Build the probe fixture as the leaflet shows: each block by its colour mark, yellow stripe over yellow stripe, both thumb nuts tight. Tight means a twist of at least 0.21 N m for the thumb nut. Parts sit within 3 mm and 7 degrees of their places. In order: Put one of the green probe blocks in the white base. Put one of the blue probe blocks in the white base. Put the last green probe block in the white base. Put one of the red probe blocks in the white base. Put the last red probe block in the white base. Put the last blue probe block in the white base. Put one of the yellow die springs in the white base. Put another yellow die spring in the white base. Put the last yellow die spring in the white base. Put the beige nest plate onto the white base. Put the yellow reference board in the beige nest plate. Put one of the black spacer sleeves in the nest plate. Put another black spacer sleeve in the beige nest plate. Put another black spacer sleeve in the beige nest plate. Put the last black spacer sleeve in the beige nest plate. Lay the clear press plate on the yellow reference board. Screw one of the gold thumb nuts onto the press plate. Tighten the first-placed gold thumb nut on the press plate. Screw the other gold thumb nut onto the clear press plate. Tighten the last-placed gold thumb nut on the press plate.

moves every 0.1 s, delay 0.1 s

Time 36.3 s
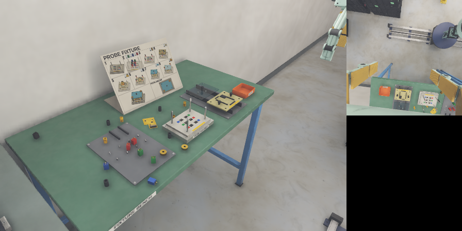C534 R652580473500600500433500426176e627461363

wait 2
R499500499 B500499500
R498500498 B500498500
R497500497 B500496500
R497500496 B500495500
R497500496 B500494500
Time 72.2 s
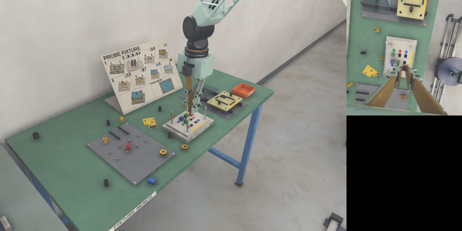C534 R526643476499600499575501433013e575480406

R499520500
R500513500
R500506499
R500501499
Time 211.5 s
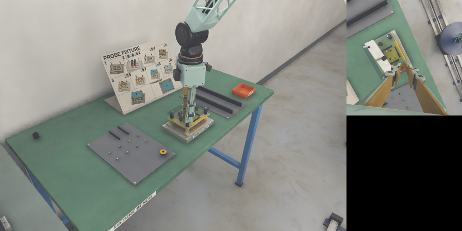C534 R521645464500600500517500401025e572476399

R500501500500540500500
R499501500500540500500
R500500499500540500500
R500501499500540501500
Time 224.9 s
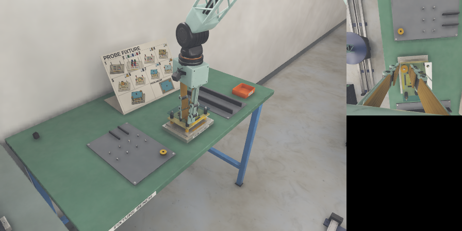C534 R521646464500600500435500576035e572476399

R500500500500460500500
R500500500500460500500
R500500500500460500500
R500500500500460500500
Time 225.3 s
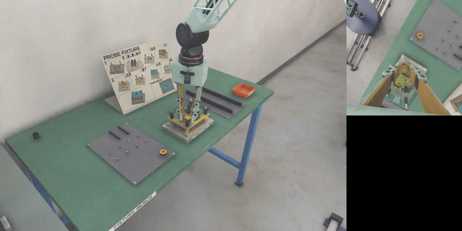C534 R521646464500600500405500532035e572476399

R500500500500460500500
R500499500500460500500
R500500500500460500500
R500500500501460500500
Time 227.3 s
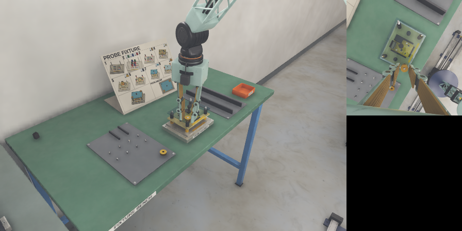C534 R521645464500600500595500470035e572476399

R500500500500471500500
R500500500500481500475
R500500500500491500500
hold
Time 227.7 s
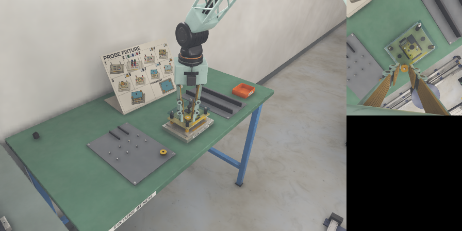C534 R521646464500600500600500508034e571476399

hold
hold
hold
R499500500500506500500
R499500500500521501500
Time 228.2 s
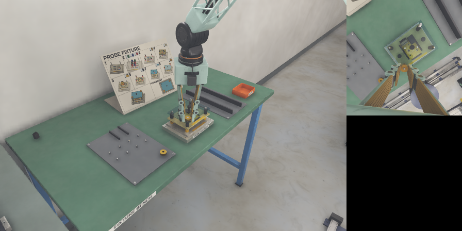C534 R521646464500600500600500508025e572476399

R499500500500534501500
R499500500500539500500
R499500500500540500500
R499500500500541500500
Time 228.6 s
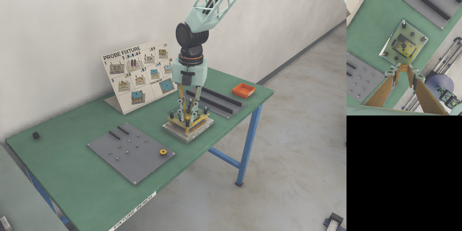C534 R521646464500600500594500466025e571476399

R500500500500540500500
R500500500500540501500
R500500500500540501500
R500500500500540500500
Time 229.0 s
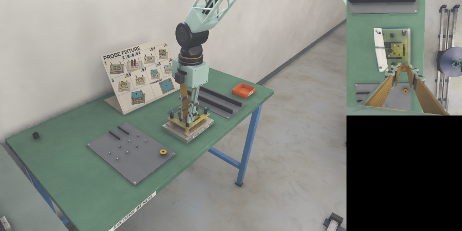C534 R521646464500600500557500418025e572476399

R500500500500539500500
R500500500500540500500
R500500500500540500500
R500500499500539500500
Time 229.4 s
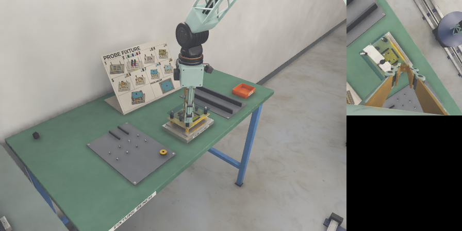C534 R521646464500600500500500400025e571476399

R500500499500540500500
R500500499500540500500
R500500499500539500500
R500500499500539501500
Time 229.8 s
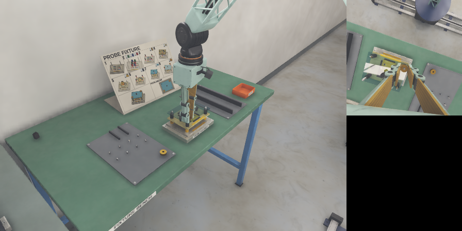C534 R521646465500600500449500414025e571476399

R500500499500540501500
R500500499500540500500
R499500499499539500500
R499500499499539500500
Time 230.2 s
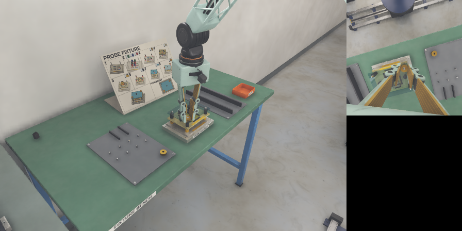C534 R521646465500600501406500466025e572476399

R499500499500540500500
R499500499500540501500
R499500499500540501500
R499500499499539501500
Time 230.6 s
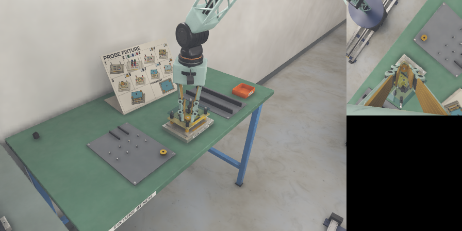C534 R521646465500600501403500526025e571476399

R499500499499538501500
R499500499500536501500
R499500499500533500500
R499500499500528501500
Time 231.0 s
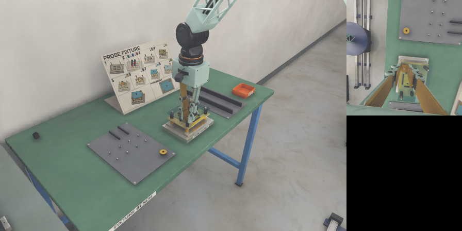C534 R521646465500600501433500574025e572476399

R499500499499523501500
R499500499499519501500
R499500500500515500500
R499500500500509500500
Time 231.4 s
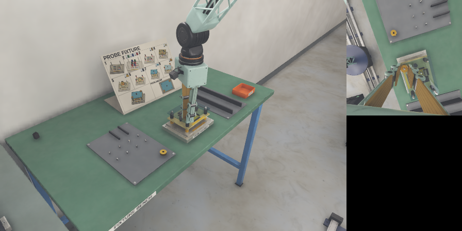C534 R521646464500600500463500593026e572476399

hold
R500500500
hold
R500500500500500500514
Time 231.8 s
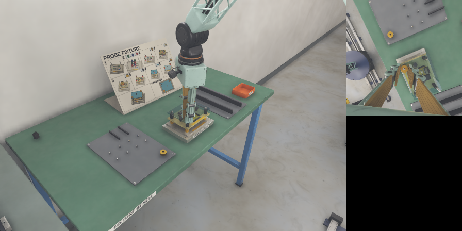C534 R521646464500600500470500595026e572476399

R500500500500500500507
hold
hold
hold
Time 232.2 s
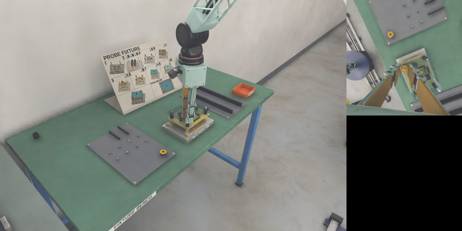C534 R521646464500600500470500595033e572476399

hold
R500497500
R499488499
R497480496500499500500
R491483490500493500500
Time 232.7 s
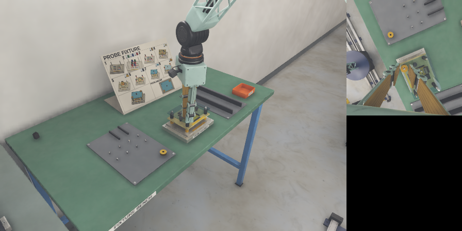C534 R521644464500600500470500595034e572475398

R486491485500486499506
R484501482500478499500
R484508481500472500500
R481512478500470500500
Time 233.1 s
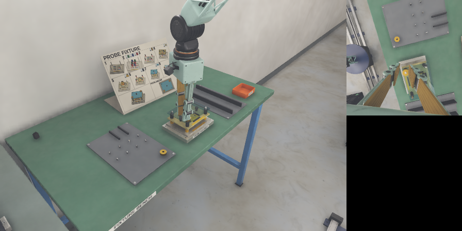C534 R516639458500600500452500588034e570472393

R479513475500470500500
R479513474499470500500
R479513475499470500500
R478513475499470501500
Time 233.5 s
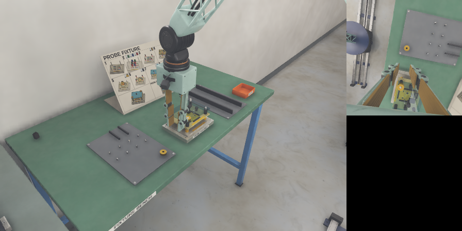C534 R508644449500600501421500561040e563474389

R480512476500472501500
R486510483500476501500
R491509489499481501500
R493512491499489501500
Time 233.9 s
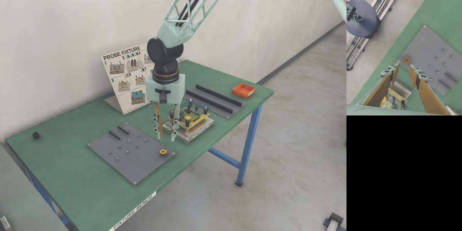C534 R499650438500600501402500518040e557476385

R493517491499496501500
R495516494
R498511498500500500500
R499505500
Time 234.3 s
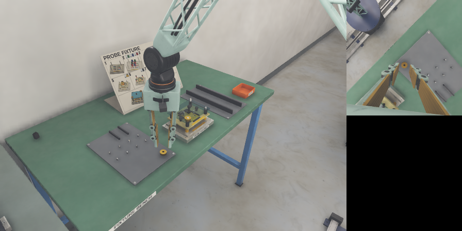C534 R496656435500600500400500507040e553480386

hold
hold
hold
R500508500
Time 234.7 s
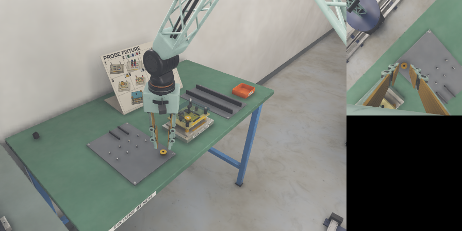C534 R496657435500600500400500507040e552481386

R500516500
R500519500
R501516499
R501512500500500501500
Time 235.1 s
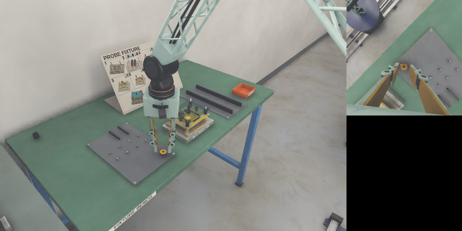C534 R496663435500600500400500507040e550484388

R500509500500500501474
R501504500
R500502500
hold
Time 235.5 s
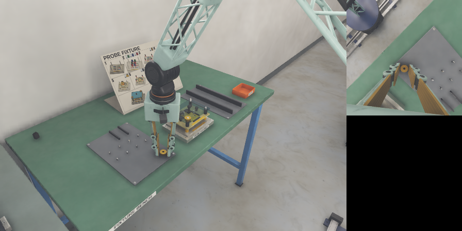C534 R496667435500600500400500507027e549486390

hold
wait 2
R500488500
R500474501
R501460503
